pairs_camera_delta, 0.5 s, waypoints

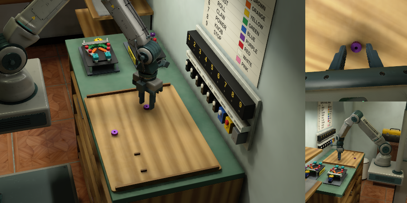R -22 6 1653, -4 80 61, 74 43 -52, 40. Base. Camera 1038, 3 -80 -60

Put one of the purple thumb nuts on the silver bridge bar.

position x=+0 y=+9 z=+7 rotation rx=+0.0 ry=+0.1 rz=+0.0 | base forward=+0 left=+0 turn_left=+0.0
